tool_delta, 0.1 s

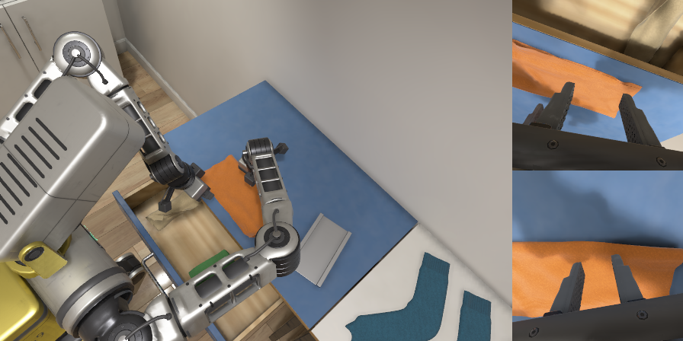R 108 933 523, 9 99 9, 78 -1 -62, 35. L -55 895 477, 34 91 25, -71 7 70, 56. Base. Camera 1789, 9 85 52, 99 -11 0

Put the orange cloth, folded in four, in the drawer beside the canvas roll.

R509489509499497517500 L502494501498500511504 B500500500
